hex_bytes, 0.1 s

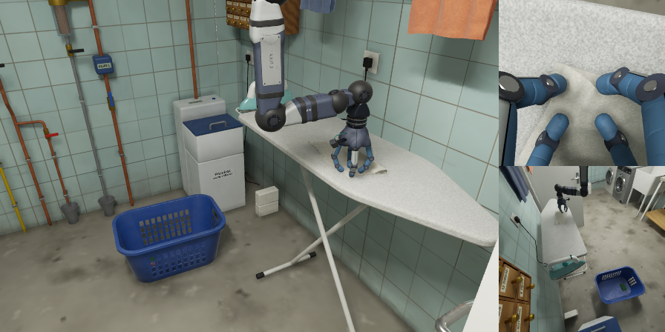R 316 571 1040, 1 100 0, 15 0 99, 43, tips 0 -30 147, 29 0 147, 0 29 147, -29 0 147. Base. Camera 1466, -1 47 88, 100 2 0

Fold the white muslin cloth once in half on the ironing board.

800800800800800800B57800800800800800800800800800800800800800800800
